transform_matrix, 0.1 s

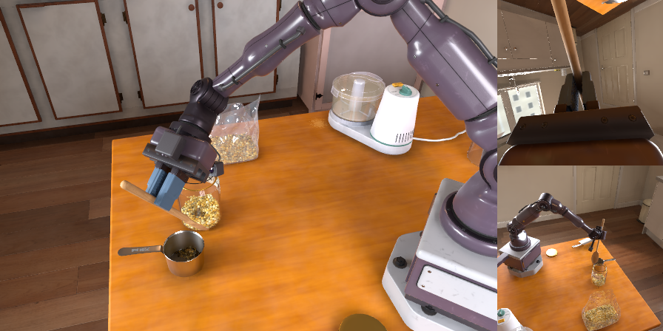R 440 260 236, -3 83 -55, -100 -6 -2, 11. Camera 84 583 664, 41 -67 -62, -86 -52 0
matrix: 0.052 -0.998 -0.035 0.440 -0.550 -0.057 0.833 0.260 -0.834 -0.024 -0.552 0.236; gripper: 0.011

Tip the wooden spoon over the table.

matrix: -0.002 -0.999 0.034 0.423 -0.658 0.027 0.753 0.223 -0.753 -0.021 -0.658 0.219; gripper: 0.000
